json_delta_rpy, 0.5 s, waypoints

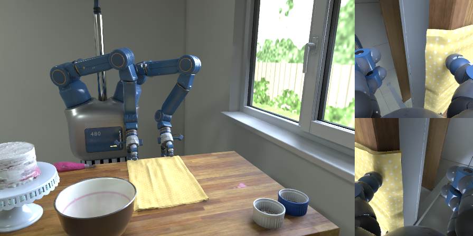R 294 135 -13, 61 0 -79, -79 0 -61, 81, tips 0 -53 116, 15 51 117, -15 51 117. L 294 310 -13, 60 0 -80, 80 0 60, 82, tips 0 53 116, 15 -51 117, -16 -51 117. Camera 1453 34 469, -94 26 -23, 26 96 1

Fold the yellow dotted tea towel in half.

{"right": {"position": {"x": 26.7, "y": -0.2, "z": 5.0}, "rotation": {"roll": -0.1, "pitch": -3.9, "yaw": 0.1}, "grip": 0.65, "thumb": {"thumb_x": 0.0, "thumb_y": -0.7, "thumb_z": 0.0}, "index": {"index_x": 0.0, "index_y": -7.7, "index_z": 0.0}, "middle": {"middle_x": 0.0, "middle_y": -7.7, "middle_z": 0.0}}, "left": {"position": {"x": 25.5, "y": 0.7, "z": 5.6}, "rotation": {"roll": 0.2, "pitch": -4.3, "yaw": 0.1}, "grip": 0.63, "thumb": {"thumb_x": 0.0, "thumb_y": -4.6, "thumb_z": 0.2}, "index": {"index_x": 0.0, "index_y": 3.8, "index_z": 0.0}, "middle": {"middle_x": 0.0, "middle_y": 4.4, "middle_z": 0.0}}}
